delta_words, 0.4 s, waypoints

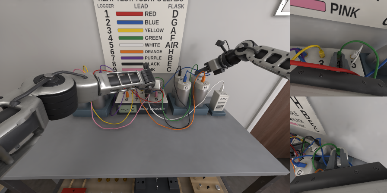R 289 197 577, -45 62 64, 82 -1 58, 11. L 30 291 572, 13 60 79, 99 0 -16, 11. Base. Head -3 31. Camera 1194, 0 52 85, 100 0 0

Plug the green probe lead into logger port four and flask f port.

R right 1 down 2 near 1 tipnear 2 tipright 1 close 11 L down 3 near 1 tipnear 1 close 11 B500500500 E501500
